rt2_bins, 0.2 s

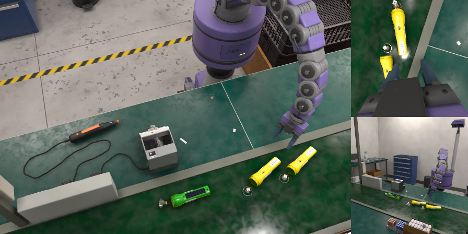R 662 58 118, 20 -28 -94, -83 -56 -1, 58. Base. Camera 1243 -492 1385, -52 9 -85, 20 98 -1

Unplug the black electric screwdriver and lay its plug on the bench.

0 114 96 138 127 127 133 99 128 128 128
